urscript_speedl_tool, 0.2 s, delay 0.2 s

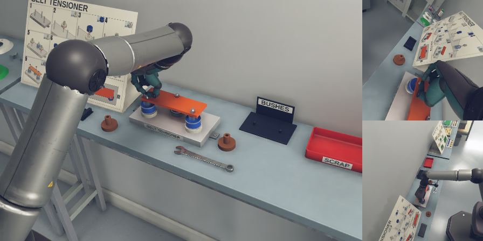R -135 677 930, 0 100 0, -78 0 63, 3, tips 19 34 107, 18 57 108, 7 45 62, -10 43 56, -22 42 51. Base. Camera 1641, -4 64 77, 100 6 0

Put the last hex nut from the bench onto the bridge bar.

speedl(in_tool([0.000, 0.000, 0.006, 0.00, 0.01, 0.13]), a=5)
rq_move(255)
set_thumb([0.000, 0.000, 0.000])
set_index([0.000, 0.000, 0.000])
set_middle([0.000, 0.000, -0.006])
set_ring([0.000, 0.000, 0.000])
set_little([0.000, 0.000, 0.000])
set_base([0.000, 0.000, 0.00])
